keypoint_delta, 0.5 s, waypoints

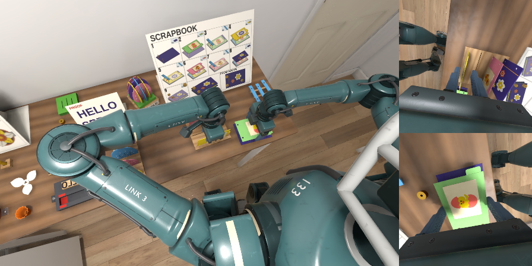R 256 704 304, 0 100 0, 27 0 -96, 93. L 50 597 231, 0 100 0, -36 0 93, 26. Base. Camera 1596, 4 93 36, 100 -4 0

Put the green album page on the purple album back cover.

R502503499503500488498500513 L500500500 B501500499
